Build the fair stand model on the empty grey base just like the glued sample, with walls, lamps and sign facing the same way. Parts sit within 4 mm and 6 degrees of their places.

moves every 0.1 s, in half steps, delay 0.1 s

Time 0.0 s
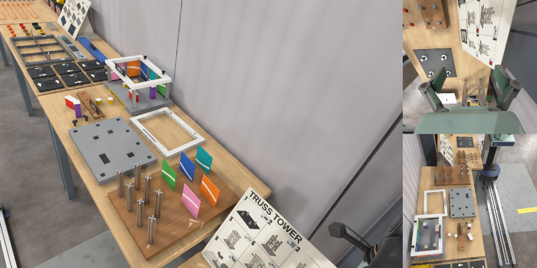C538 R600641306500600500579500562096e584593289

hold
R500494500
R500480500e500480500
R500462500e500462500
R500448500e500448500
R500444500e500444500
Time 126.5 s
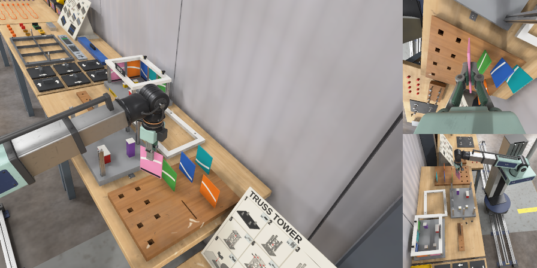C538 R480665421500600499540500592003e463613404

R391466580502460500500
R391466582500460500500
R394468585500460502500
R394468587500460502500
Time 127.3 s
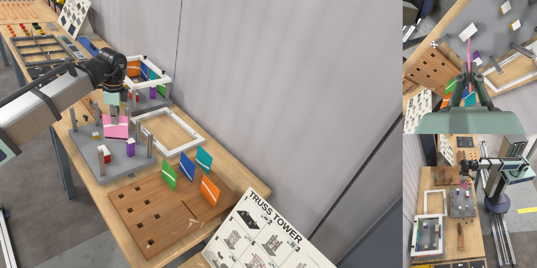C538 R443653450500600500493500600003e431604429

R399468592500460502500
R400468595500460502500
R402468595502460500500
R404466596502460500500
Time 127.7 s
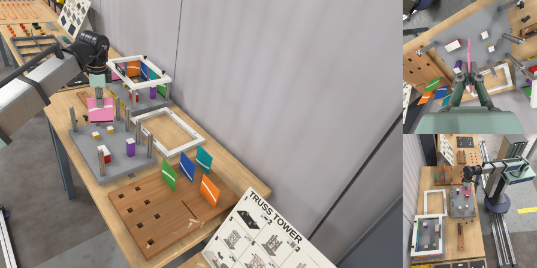C538 R425648466500600499469501595003e416599443

R406468596502460500500
R408470595500462502500
R414478590500464502500
R433500572500472502500
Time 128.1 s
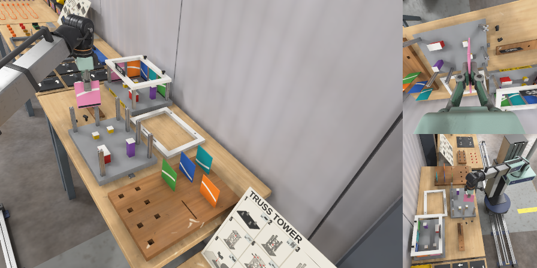C538 R409642483500600500448500585003e403593459

R453522550502480500500
R475532527
R489528512
hold
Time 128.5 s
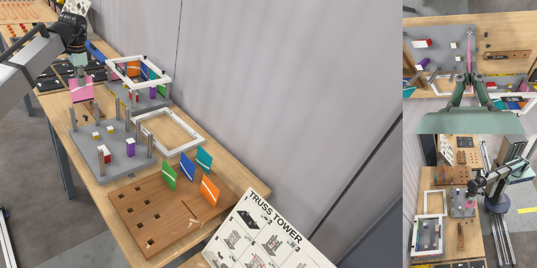C538 R401645491500600500438500579003e395595468

R500508500
hold
hold
R500500500
hold
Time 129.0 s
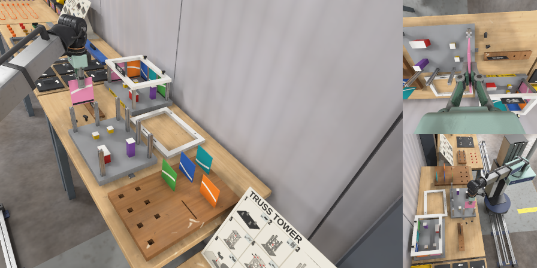C538 R401647492500600500438500579003e394597468

hold
R500504500
R500508500
R500512500
R500514500
R500514500
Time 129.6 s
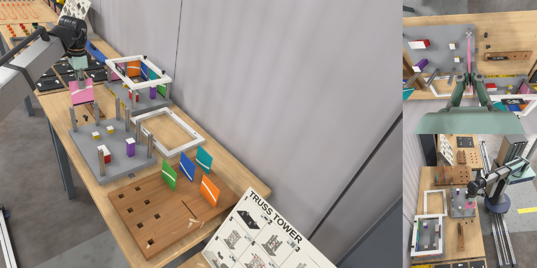C538 R401648492500600500438500579003e394598468

R500514500
R500510500
hold
R500502500
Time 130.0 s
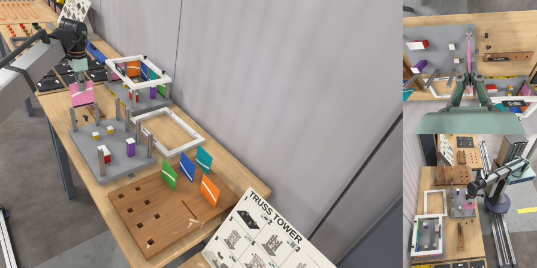C538 R401650492500600500438500579003e394600468

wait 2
R500526500
R500554500
R500580500
R500588500
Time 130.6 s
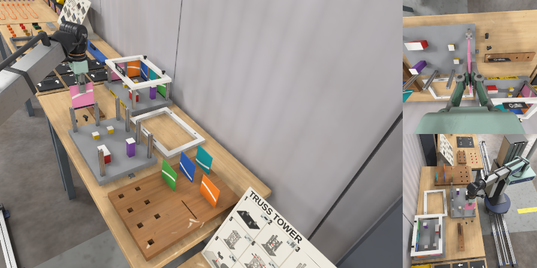C538 R401656492500600500438500579003e394606468

R500590500
R500588500
R498578500
R498564500
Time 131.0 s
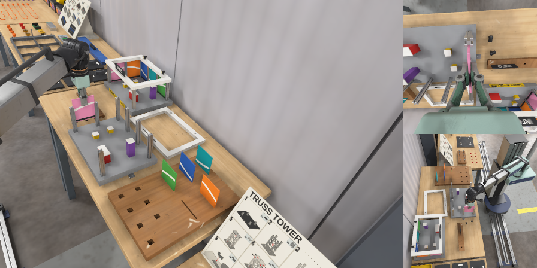C538 R401670492500600500438500579003e394617468

R500546500
R500532500
R500516500
R500506500
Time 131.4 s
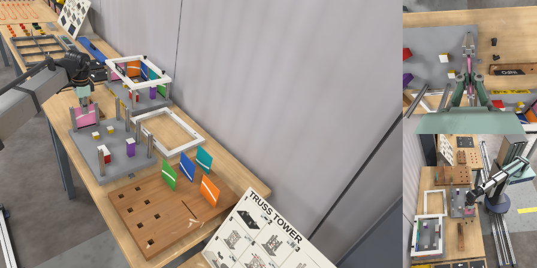C538 R400679492500600500438500579003e394625467

hold
hold
R500502500500500500518
hold
hold
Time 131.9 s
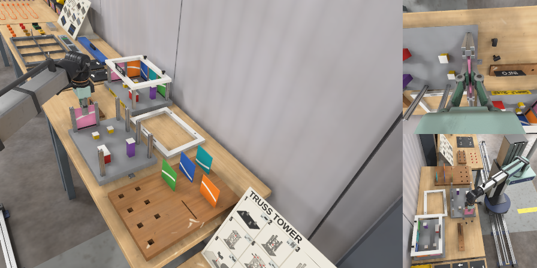C538 R400680492500600500438500579004e394626467

hold
R500480500
R500446500
R505418495500502500500
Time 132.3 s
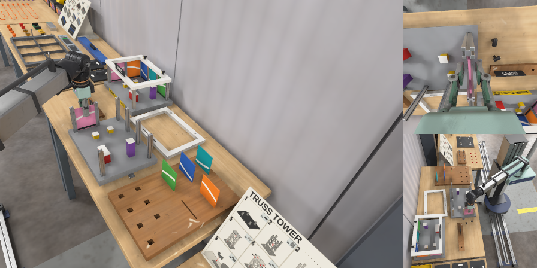C538 R400680492500600500438500579024e394625467

R517410488500508500500
R537428474500516500500
R563458456498528500500
R582482442498538500500
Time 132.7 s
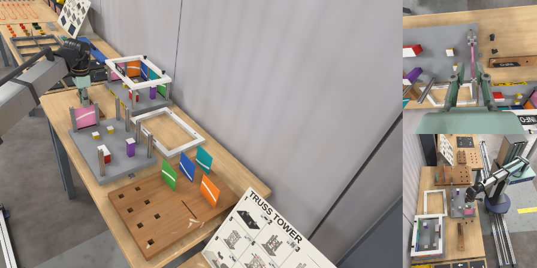C538 R404664489500600501443499582024e399612464

R595496433500544500500
R599500432500546500500
R600502430500546500500
R600502430498546500500
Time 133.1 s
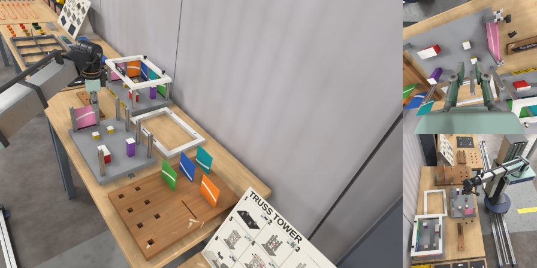C538 R420663478499600500466500594024e413611454

R600502430498546500500
R600500430500544500500
R600502430500544498500
R600502430500546498500
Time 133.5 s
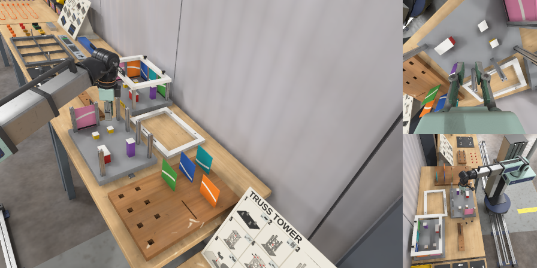C538 R438664466499600500493500600024e428612443

R598502430499546498500
R600502430498546500500
R600502430498546500500
R600502430500546500500
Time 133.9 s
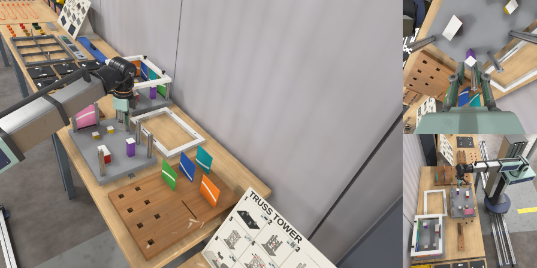C538 R453664455500600500517500599024e439612435

R600500430500546500500
R598500430500544500500
R600500430498544500500
R600502430499546498500
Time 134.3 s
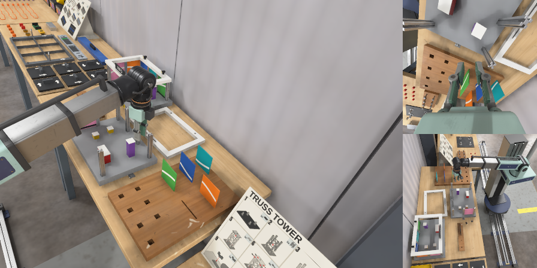C538 R471664443499600500544500590024e454612425

R600502430499546498500
R595506431500544498500
R593510434500542500500
R575522447500536500500
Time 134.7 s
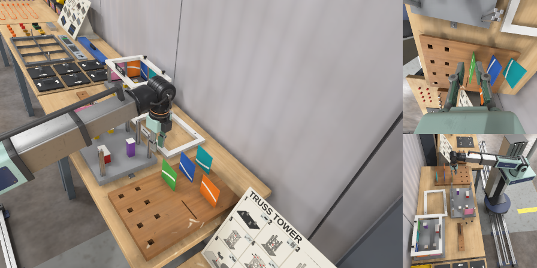C538 R488664431500600500566500575024e469612415

R555540462498524500500
R530546479498514500500
R513540491
R503524497
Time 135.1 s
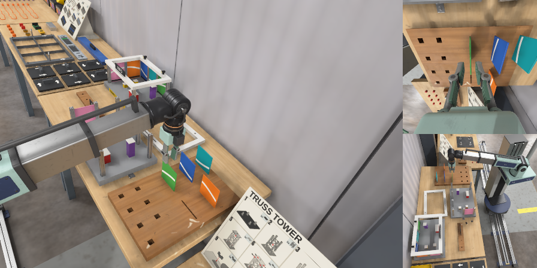C538 R499670423500600500578500563024e479617408

hold
R500502500
hold
hold
hold
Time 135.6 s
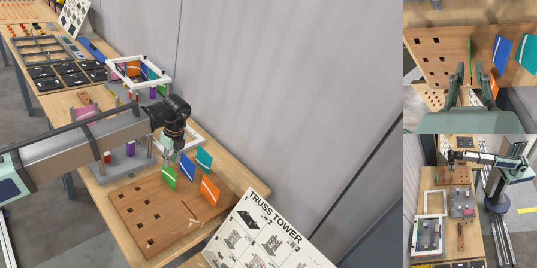C538 R499673423500600500579500562024e479620408

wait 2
R500520500
R500538500
R500558500
R500562500
R500550500
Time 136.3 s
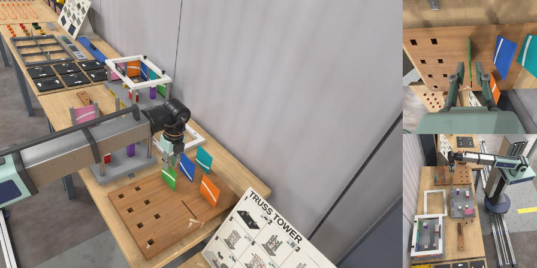C538 R499678423500600500579500562024e479624408

R500532500
hold
hold
hold
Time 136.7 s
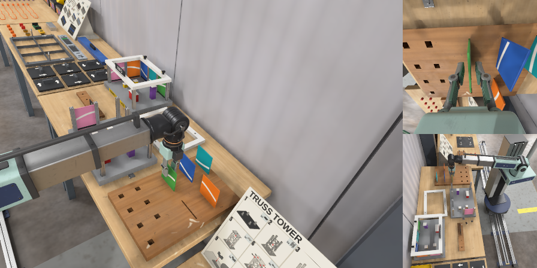C538 R499685423500600500579500562024e479630408

R500500500500500500476
hold
hold
hold
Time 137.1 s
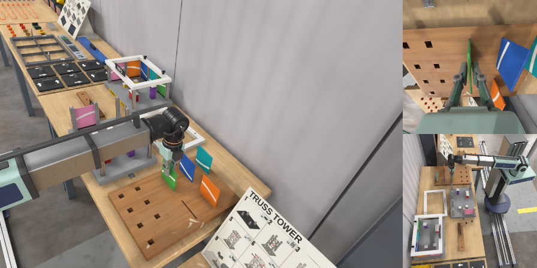C538 R499685423500600500579500562003e479630408

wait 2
R500496500
R500488500
R500476500
R500466500
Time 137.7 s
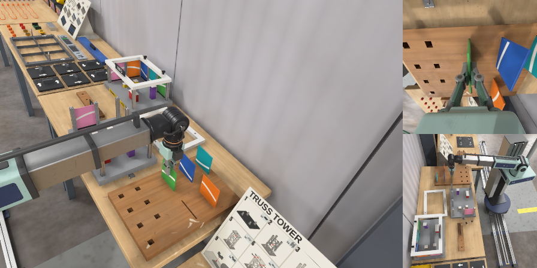C538 R499685423500600500579500562003e479630408

R500460500
R500462500
R500472500
hold
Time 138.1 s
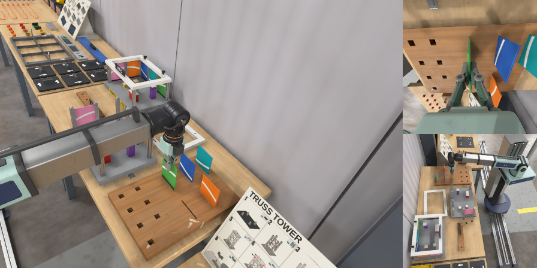C538 R499678423500600500579500562003e479624408

hold
hold
R487472517
R474442537
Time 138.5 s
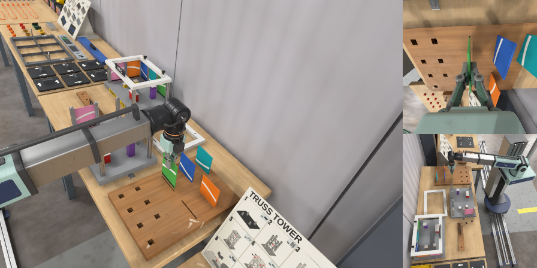C538 R499677423500600500579501562003e479623408

R462414554
R456404561
R455400565
R453398567
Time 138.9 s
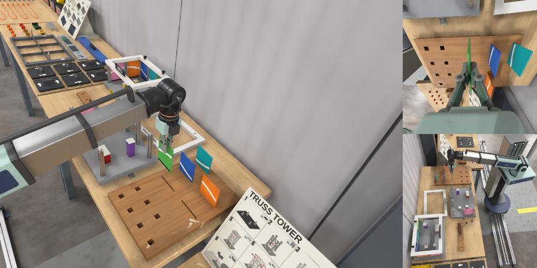C538 R493662432500600499579500562003e475612415

R449404572
R445416579
R437436589
R433454597
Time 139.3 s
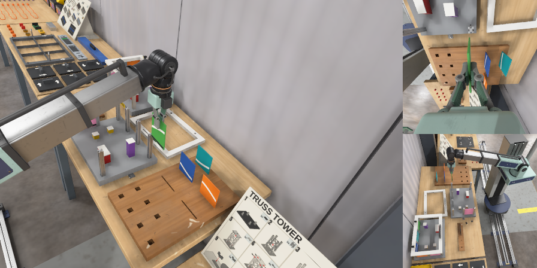C538 R484646445500600499579500562003e468597426

R430472598
R436486593
R449508572
R465528549
